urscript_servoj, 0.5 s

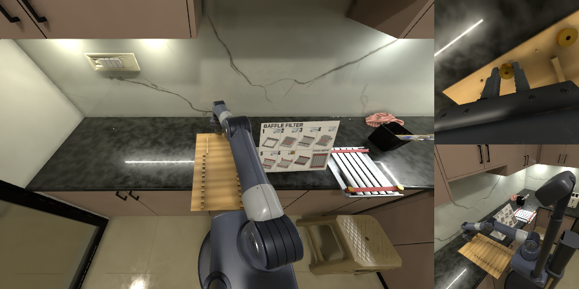R joints -12 85 21 0 73 25, 720 141 32, 0 0 -100, -23 -97 0, 25. Torso joints 575. Base. Head 0 52. Camera 18 154 786, 62 0 -78, 0 -100 0
servoj([-0.2112, 1.4895, 0.3720, -0.0027, 1.2802, 0.4394])
rq_move(197)
set_torso([0.575])
set_base([0.000, 0.000, 0.0000])
set_head([-0.0002, 0.8993])

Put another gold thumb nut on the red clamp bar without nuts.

servoj([-0.2120, 1.4308, 0.3978, -0.0026, 1.3147, 0.4402])
rq_move(254)
set_base([0.000, 0.000, 0.0001])
set_head([-0.0007, 0.8981])
